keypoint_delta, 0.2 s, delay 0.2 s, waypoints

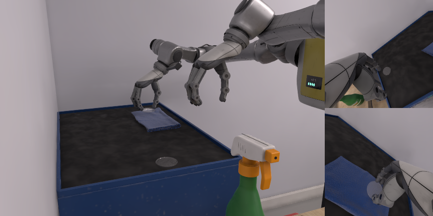R -66 283 1103, -2 100 -2, -94 -2 -33, 38, tips 14 22 133, 24 74 135, 6 77 135, -11 73 131. L 117 167 731, 0 100 0, 94 0 33, 62, tips 12 -12 134, 24 -90 136, 7 -90 136, -11 -91 132. Camera 330, 0 26 97, 100 2 0

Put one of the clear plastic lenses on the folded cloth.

R501518507505499501497499498t499500500i500505500m500503500r500506501 L500500500503501501495500497i500500500r500500500
